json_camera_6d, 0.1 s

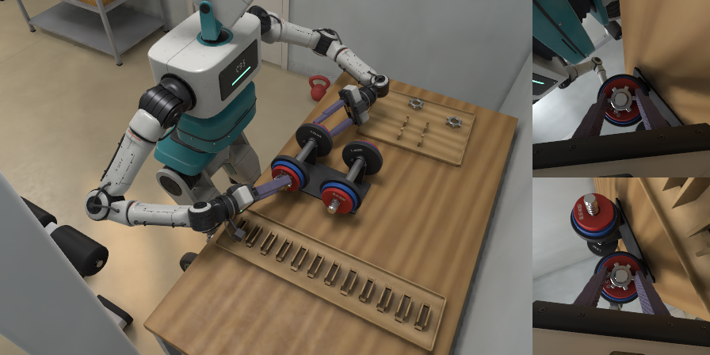R 41 20 1171, 78 -31 54, -42 37 83, 56. L 178 -153 1318, -78 59 -21, 44 75 49, 55. Base. Camera 988, -1 -65 -76
{"right": {"position": [0.041, 0.020, 1.171], "rotation": [0.455, 0.876, -0.162, -0.423, 0.372, 0.826], "gripper": 0.056}, "left": {"position": [0.178, -0.153, 1.318], "rotation": [-0.444, -0.290, 0.848, 0.442, 0.753, 0.488], "gripper": 0.055}, "base": [0.000, 0.000, 0.000]}

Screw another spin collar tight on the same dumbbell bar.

{"right": {"position": [0.041, 0.019, 1.169], "rotation": [0.458, 0.874, -0.162, -0.418, 0.373, 0.829], "gripper": 0.046}, "left": {"position": [0.178, -0.154, 1.317], "rotation": [-0.443, -0.288, 0.849, 0.441, 0.754, 0.486], "gripper": 0.045}, "base": [0.000, 0.000, 0.000]}
